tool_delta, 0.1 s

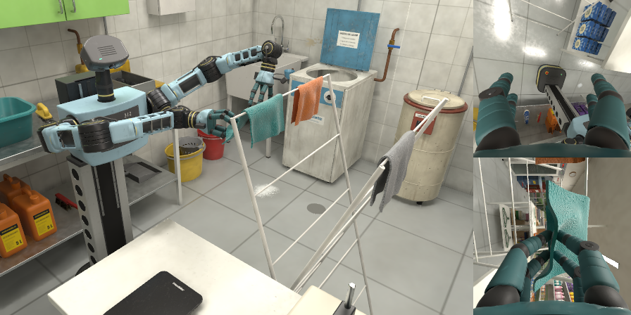R 3 512 1177, 94 -4 -35, -4 -100 1, 1, tips 19 -6 133, 19 11 133, -19 8 133, -19 -10 133. L 108 547 1484, -19 94 -28, -40 -33 -85, 112, tips 19 66 131, 19 -66 131, -19 -66 131, -19 66 131. Camera 1701, 1 48 88, 100 -2 0

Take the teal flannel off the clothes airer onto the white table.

R506474473524498500499t500516492i500477489m500480490r500522489 L500500500
